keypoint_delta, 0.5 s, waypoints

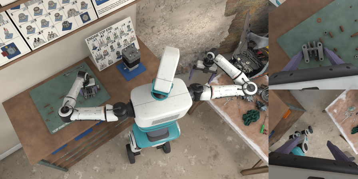R 504 1286 727, -5 98 -20, 97 0 -24, 128. L -327 1438 694, 0 100 0, -97 0 -23, 97. Base. Camera 1465, 2 89 45, 100 -2 0

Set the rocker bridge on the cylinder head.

R500500500 L501500500522499506474500494 B500500500
